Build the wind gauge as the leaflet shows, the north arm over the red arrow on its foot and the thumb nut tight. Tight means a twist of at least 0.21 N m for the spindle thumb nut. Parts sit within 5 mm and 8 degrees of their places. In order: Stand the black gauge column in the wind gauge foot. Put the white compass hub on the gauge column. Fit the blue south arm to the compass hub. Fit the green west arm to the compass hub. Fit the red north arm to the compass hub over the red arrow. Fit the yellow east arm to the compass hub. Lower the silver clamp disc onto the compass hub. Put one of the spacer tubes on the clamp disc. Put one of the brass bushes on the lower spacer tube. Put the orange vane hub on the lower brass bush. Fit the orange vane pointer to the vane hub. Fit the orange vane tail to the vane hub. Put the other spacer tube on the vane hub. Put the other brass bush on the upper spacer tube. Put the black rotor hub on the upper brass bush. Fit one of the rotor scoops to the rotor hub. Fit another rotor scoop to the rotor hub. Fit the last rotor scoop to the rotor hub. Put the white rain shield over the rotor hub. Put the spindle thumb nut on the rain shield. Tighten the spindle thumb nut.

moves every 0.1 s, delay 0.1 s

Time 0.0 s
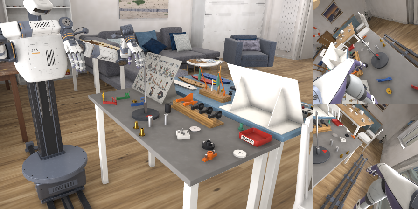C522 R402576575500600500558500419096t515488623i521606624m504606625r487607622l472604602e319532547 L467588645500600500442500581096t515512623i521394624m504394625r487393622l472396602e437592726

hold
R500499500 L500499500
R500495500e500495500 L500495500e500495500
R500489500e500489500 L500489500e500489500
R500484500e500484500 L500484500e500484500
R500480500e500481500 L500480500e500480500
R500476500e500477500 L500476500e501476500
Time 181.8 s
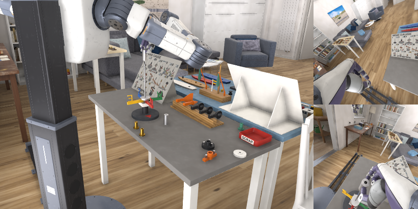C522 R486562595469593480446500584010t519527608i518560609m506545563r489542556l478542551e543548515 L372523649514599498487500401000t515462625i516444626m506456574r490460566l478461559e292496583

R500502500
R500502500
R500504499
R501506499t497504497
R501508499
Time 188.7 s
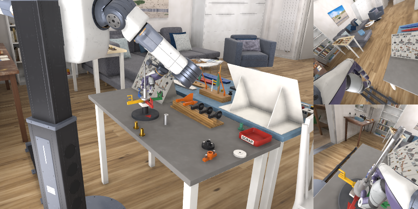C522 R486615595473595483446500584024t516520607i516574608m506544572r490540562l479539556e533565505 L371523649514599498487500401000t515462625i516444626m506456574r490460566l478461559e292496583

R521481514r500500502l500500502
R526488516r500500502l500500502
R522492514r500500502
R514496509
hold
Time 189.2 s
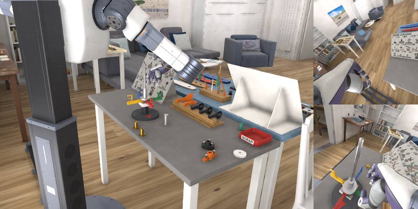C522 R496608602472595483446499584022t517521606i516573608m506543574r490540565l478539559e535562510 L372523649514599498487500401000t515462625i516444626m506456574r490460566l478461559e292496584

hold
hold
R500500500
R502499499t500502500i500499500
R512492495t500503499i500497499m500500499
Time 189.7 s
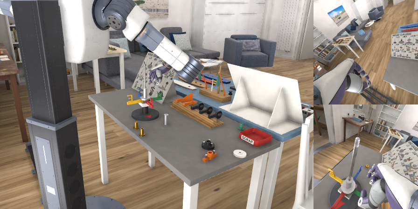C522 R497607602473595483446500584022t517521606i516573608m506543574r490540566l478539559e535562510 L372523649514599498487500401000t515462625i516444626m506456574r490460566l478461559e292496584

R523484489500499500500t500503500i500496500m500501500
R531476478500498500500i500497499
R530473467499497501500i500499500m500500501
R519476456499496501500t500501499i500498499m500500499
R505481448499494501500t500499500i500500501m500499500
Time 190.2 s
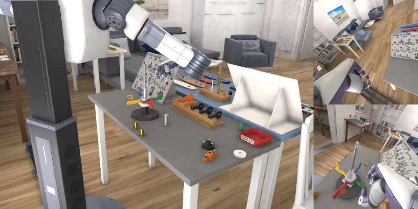C522 R509597591473595482444500583018t517524606i517569607m506544574r490540566l478539559e540555502 L372523649514599498487500401000t515462625i516444626m506456574r490460566l478461559e292496583

R492489443498492501500t501500500e510474455
R483495443498491502500m500500501
R477503446498492502500
R474510450498492502500
R472519457498493501500
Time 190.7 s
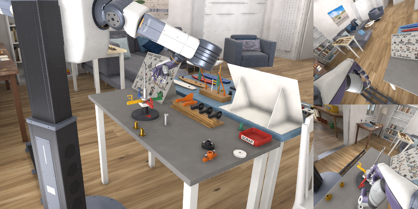C522 R503594563474594477433500574017t517524606i517569608m506543575r490540566l478539559e545543480 L372523649514599498487500401000t515462625i516444626m506456574r490460566l478461559e292495583

R469528463498493501500t499500500
R469539474499495501500
R470547485499496501500
R472550497
R475551505
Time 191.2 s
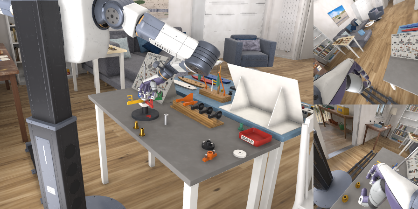C522 R487612549475593472426501568017t517524606i517569608m506543575r490540566l478539559e542545473 L371523649514599498487500401000t515462625i516444626m506456574r490460566l478461559e292495583

R477549508
R478545508
R483534506
R488525504
R496513503
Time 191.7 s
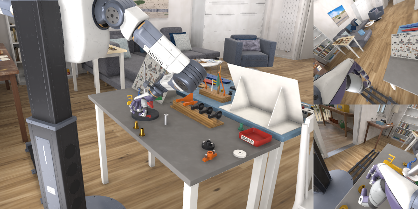C522 R477634552475592471426501567017t517524606i517569608m506543575r490540566l478539559e532562479 L371523649514599498487500401000t515462625i516444626m506456574r490460566l478461559e292495583

hold
hold
R500499500
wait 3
R500508500
R501517500
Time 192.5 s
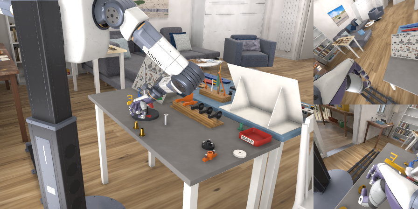C522 R476637553475593472426501568017t517524606i517569608m506543575r490540566l478539559e531564480 L371523649514599498487500401000t515462625i516444626m506456574r490460566l478461559e292495583

R500523500
R500523501
R500519500
R500514500
R500507499
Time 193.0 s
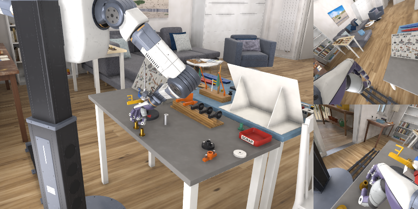C522 R476646553475593472426501567017t517524606i517569608m506543575r490540566l478539559e527568481 L371523649514599498487500401000t515462625i516444626m506456574r490460566l478461559e292495583

R500503499
hold
R500500500
hold
Rt501505501i501495500
hold
Rt501504500i501495500
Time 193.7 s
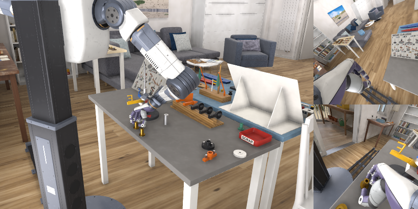C522 R476648553475593472426501568016t517525606i517568608m506543575r490540566l478539559e527569481 L372523649514599498487500401000t515462625i516444626m506456574r490460566l478461559e292495583

Ri500495500
Rt500501500i500495500
Rt500502500i500495500
Rt500503500i501494500
Rt500504500i501494500
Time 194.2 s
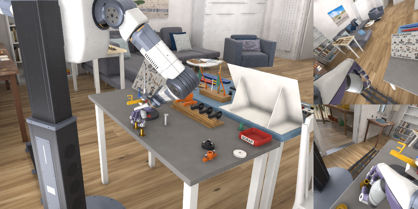C522 R476648553475593472426501568007t518530607i518560608m506543575r490540566l478539559e527569481 L371523649514599498487500401000t515462625i516444626m506456574r490460566l478461559e292495583

Rt500500499i500499499
Rt500503498i500497497m500500498r500500499
Rt501505497i501495496m500500497r500500497l501500497
Rt501507497i501494496m500500497
Rt501507497i502492496m500500497r500500497
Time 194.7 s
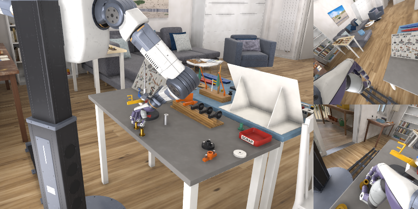C522 R476648553475593472426501568004t518532606i518558608m506544573r490540565l478539558e527569481 L372523649514599498487500401000t515462625i516444626m506456574r490460566l478461559e292495583

Rm500500497r500500497l501501498
Rm500500497l501501498
Ri501491495m500500497r500500497l500501498
Rt500507496m500500497l500500498
R500498500m500500497r500501497l500500498
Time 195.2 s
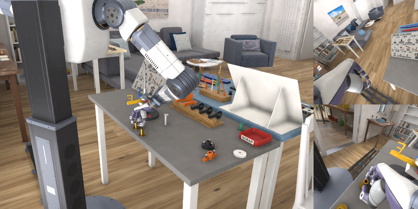C522 R476648553475593472426501568003t518533607i519559608m506544568r490540560l479540554e527569481 L372523649514599498487500401000t515462625i516444626m506456574r490460566l478461559e292495583

R500491500m500500497l500501498
R501482500
R501479500m500501498r500501498l500501499
R500482499
R499490500
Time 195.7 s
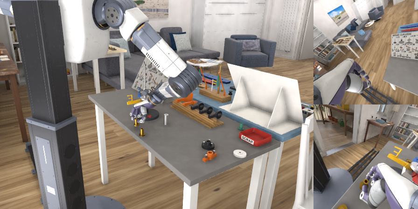C522 R476643552475593472426501567003t518533606i518559608m506544564r490541557l478541552e529566480 L372523649514599498487500401000t515462625i516444626m506456574r490460566l478461559e292495583

R500496500m500501499r499502499
R500499500500500501500
hold
hold
hold
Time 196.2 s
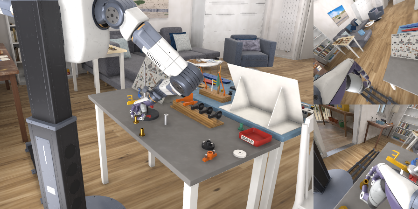C522 R476640552475593472426500568004t518533606i518559608m506545563r490543556l478541551e530565480 L372523649514599498487500401000t515462625i516444626m506456574r490460566l478461559e292495583

R501485502
R501468504
R502453508
R501447512
R502444515e516484511
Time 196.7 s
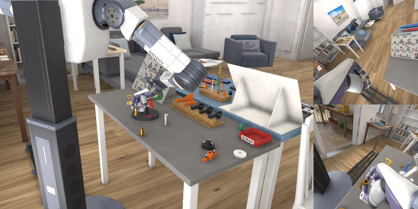C522 R477626555475593472426500568004t518533606i518559608m506546563r490543556l478541551e533561479 L372523649514599498487500401000t515462625i516444626m506456574r490460566l478461559e292495583

R502444517
R503445517
R504445516
R505445515
R505444515
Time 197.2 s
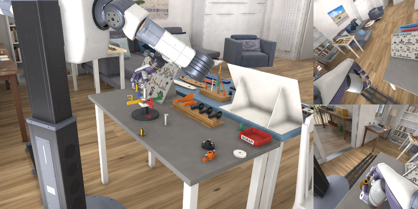C522 R478597563475593472426500568004t518533606i518559608m506546563r490543556l478541551e540554486 L372523649514599498487500401000t515462625i516444626m506456574r490460566l478461559e292496584

R505443516
R504444516
R505446518
R505450522
R509463536500500501500
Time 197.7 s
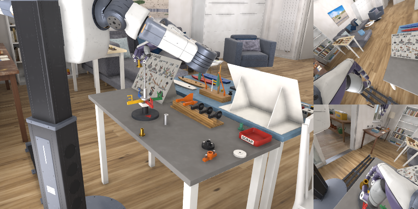C522 R481568571475593472426500568004t518533606i518559608m506546563r490543556l478541551e544549498 L372523649514599498487500401000t515462625i516444626m506456574r490460566l478461559e292496584

R510481547500499502500
R511499550
R509511543500500502500
R505518526
R501519510
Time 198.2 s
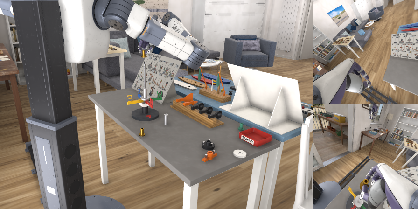C522 R485564593472592471426498567004t518533606i518559608m506546563r490543556l478541551e541549519 L372523650514599498487500401000t515462625i516444626m506456574r490460566l478461559e292496584

R500513501
hold
hold
hold
hold
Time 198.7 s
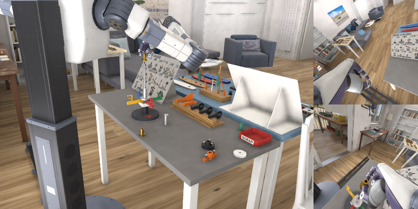C522 R485568594472592472426498567004t518533606i518559608m506546563r490543556l478541551e540552520 L372523649514599498487500401000t515462625i516444626m506456574r490460566l478461559e292496584

hold
hold
R501501500499500501500
R502503501
R502503501499500501500
R501503500
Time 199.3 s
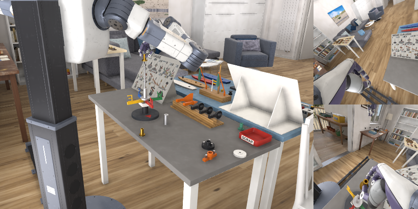C522 R486569594471591471426498567004t518533606i518559608m506546563r490543556l478541551e540552520 L372523649514599498487500401000t515462625i516444626m506456574r490460566l478461559e292496584

R500503500
R500504500
R501506500
R501508499
R501508499
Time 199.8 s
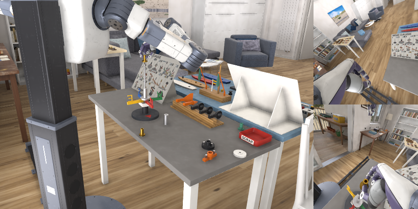C522 R486570594471591471426497567004t518533606i518559608m506546563r490543556l478541551e540552519 L371523649514599498487500401000t515462625i516444626m506456574r490460566l478461559e292496584

R500506500
hold
hold
hold
hold
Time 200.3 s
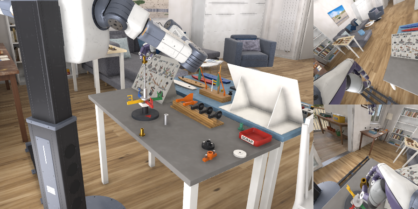C522 R486572594471591471426498567004t518533606i518558608m506546563r490543556l478541551e539553519 L371523650514599498487500401000t515462625i516444626m506456574r490460566l478461559e292496584

R501511499
R501523499
R501532499
R501534499
R501535499
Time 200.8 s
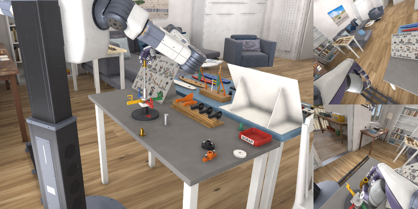C522 R486579595471591471426498567003t518534606i518559608m506546563r490543556l478541551e538555517 L371523650514599498487500401000t515462625i516444626m506456574r490460566l478461559e292496584

R501535499
R501536500
R500536500
R500533500
R500530500
